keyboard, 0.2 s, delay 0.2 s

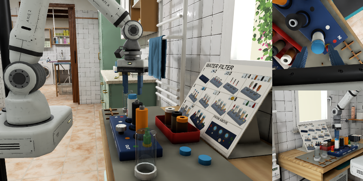R -13 145 794, 0 100 0, -90 0 43, 49. Base. Camera 309, 0 18 98, 100 0 0

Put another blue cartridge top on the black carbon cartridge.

> d27 f1 s32 e3
